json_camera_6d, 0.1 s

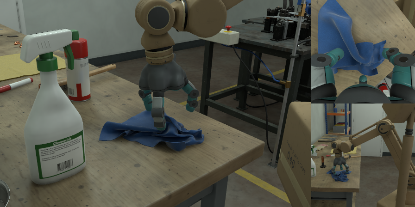R 26 15 759, 13 90 42, 70 22 -68, 93, tips 0 -57 120, 49 28 120, -50 29 120. Camera 1273, 2 -92 -39
{"arm": {"position": [0.026, 0.015, 0.759], "rotation": [0.699, -0.387, 0.601, 0.703, 0.219, -0.677], "gripper": 0.093, "thumb": [0.000, -0.057, 0.120], "index": [0.049, 0.028, 0.120], "middle": [-0.050, 0.029, 0.120]}}

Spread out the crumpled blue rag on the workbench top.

{"arm": {"position": [0.025, 0.019, 0.761], "rotation": [0.700, -0.387, 0.601, 0.703, 0.219, -0.677], "gripper": 0.094, "thumb": [0.000, -0.057, 0.120], "index": [0.050, 0.028, 0.120], "middle": [-0.050, 0.029, 0.120]}}
